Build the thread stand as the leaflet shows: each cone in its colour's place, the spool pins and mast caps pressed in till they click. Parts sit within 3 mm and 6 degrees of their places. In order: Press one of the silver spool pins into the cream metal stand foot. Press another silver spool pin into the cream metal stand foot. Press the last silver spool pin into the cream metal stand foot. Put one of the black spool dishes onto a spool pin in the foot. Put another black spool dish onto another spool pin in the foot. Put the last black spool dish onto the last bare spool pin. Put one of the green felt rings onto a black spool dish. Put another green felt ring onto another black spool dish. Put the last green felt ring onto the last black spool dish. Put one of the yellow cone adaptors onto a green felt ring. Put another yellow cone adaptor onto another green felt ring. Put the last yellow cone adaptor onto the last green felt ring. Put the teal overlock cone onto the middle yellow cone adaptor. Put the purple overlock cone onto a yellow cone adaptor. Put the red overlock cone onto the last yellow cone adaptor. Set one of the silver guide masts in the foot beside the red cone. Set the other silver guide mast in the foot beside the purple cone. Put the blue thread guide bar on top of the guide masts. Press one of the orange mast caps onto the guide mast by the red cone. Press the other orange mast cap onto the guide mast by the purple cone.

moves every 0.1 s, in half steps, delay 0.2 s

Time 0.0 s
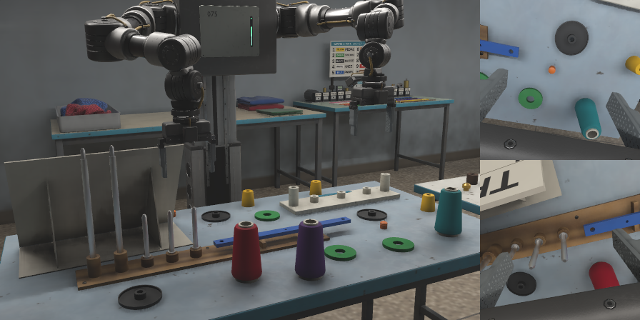C514 R468583526500600500593500537110e416500551 L594568576500600500593500537110e617482628

hold
R500488502
R498468502500498500500e495468495
R499444504500494500500e494438491
R497424507500492500500e492416491
R492414510500492500500e487406496 Le500500502
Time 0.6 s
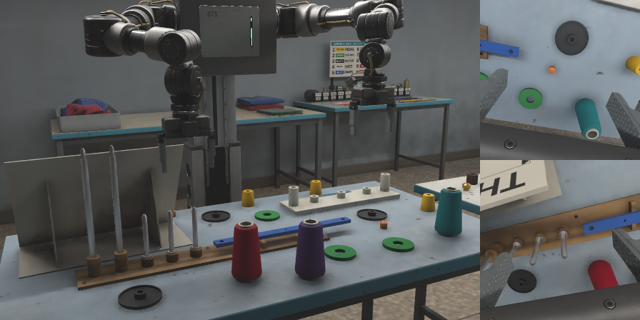C514 R467577526500600500592500539110e415493550 L594568575500600500593500537110e617482628

R488412510500490500500e484400503
R470428515500490500500e467408510
R444450518498492498500e440424518
R422470520495492495500e415448527
